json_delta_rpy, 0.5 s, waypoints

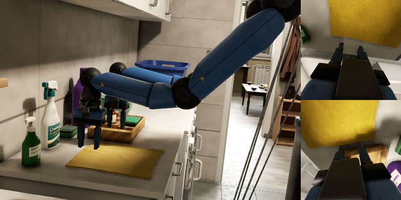R 611 -144 103, -1 0 -100, 100 -1 -1, 44. L 629 133 102, 0 0 -100, -100 1 0, 44. Base. Camera 254 1217 479, 16 -97 -18, -98 -17 7

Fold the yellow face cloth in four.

{"right": {"position": {"x": 66.3, "y": -5.5, "z": -20.9}, "rotation": {"roll": 0.0, "pitch": -0.2, "yaw": -0.1}}, "left": {"position": {"x": 49.8, "y": -13.5, "z": -20.1}, "rotation": {"roll": -0.1, "pitch": -0.3, "yaw": 0.0}}}
